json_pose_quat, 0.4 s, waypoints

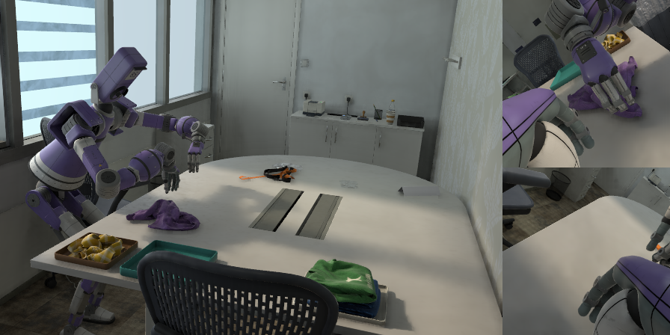R 425 -12 72, 0 -3 -100, -1 100 -3, 27, tips 15 27 124, 21 68 125, 4 69 125, -13 68 121. L 484 147 132, 4 -20 -98, -16 97 -21, 28, tips 15 -25 124, 21 -68 125, 4 -69 125, -13 -69 122. Base. Camera 1195 -2109 782, -18 95 -26, 98 20 6
{"right": {"position": [0.425, -0.012, 0.072], "rotation": [0.001, 0.005, -1.000, 0.016], "gripper": 0.027, "thumb": [0.015, 0.027, 0.124], "index": [0.021, 0.068, 0.125], "middle": [0.004, 0.069, 0.125], "ring": [-0.013, 0.068, 0.121]}, "left": {"position": [0.484, 0.147, 0.132], "rotation": [0.012, -0.081, 0.991, -0.104], "gripper": 0.028, "thumb": [0.015, -0.025, 0.124], "index": [0.021, -0.068, 0.125], "middle": [0.004, -0.069, 0.125], "ring": [-0.013, -0.069, 0.122]}, "base": [0.000, 0.000, 0.000]}

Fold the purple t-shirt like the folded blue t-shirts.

{"right": {"position": [0.418, -0.033, 0.106], "rotation": [0.007, -0.093, -0.995, 0.033], "gripper": 0.029, "thumb": [0.015, 0.025, 0.124], "index": [0.021, 0.069, 0.125], "middle": [0.004, 0.068, 0.125], "ring": [-0.013, 0.069, 0.121]}, "left": {"index": [0.021, -0.068, 0.126], "middle": [0.004, -0.068, 0.125]}}
